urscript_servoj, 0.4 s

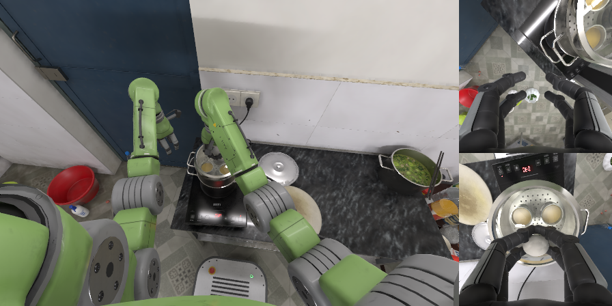R joints -36 20 43 52 117 151 69, 505 109 1073, 1 0 -100, 9 100 0, 0, tips 19 -5 145, 18 4 145, -18 17 146, -18 -16 145. L joints 15 -1 73 38 63 -148 92, 523 308 1063, -5 -6 -100, -69 -72 8, 31, tips 18 24 147, 18 -24 147, -18 -23 146, -18 24 147. Torso joints 847. Base. Camera 106 12 1682, 55 7 -83, 12 -99 0
servoj([-0.6289, 0.3556, 0.7432, 0.9009, 2.0439, 2.6300, 1.1970]) # right
rq_move(255) # right
set_thumb([0.019, -0.005, 0.145]) # right
set_index([0.018, 0.004, 0.145]) # right
set_middle([-0.018, 0.017, 0.146]) # right
set_ring([-0.018, -0.016, 0.145]) # right
servoj([0.2663, -0.0198, 1.2768, 0.6548, 1.1048, -2.5905, 1.6119]) # left
rq_move(192) # left
set_thumb([0.018, 0.024, 0.147]) # left
set_index([0.018, -0.024, 0.147]) # left
set_middle([-0.018, -0.023, 0.146]) # left
set_ring([-0.018, 0.024, 0.147]) # left
set_torso([0.847])
set_base([0.000, 0.000, 0.0000])

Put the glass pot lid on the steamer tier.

servoj([-0.6348, 0.3695, 0.6872, 0.9260, 2.0821, 2.5849, 1.2401]) # right
rq_move(254) # right
set_thumb([0.018, 0.020, 0.129]) # right
set_index([0.018, -0.028, 0.121]) # right
set_middle([-0.018, -0.019, 0.124]) # right
set_ring([-0.018, 0.018, 0.126]) # right
servoj([0.2664, -0.0212, 1.2778, 0.6553, 1.1052, -2.5909, 1.6119]) # left
rq_move(191) # left
set_thumb([0.018, 0.023, 0.147]) # left
set_middle([-0.018, -0.024, 0.147]) # left
set_ring([-0.018, 0.025, 0.146]) # left
set_base([0.000, 0.000, -0.0002])
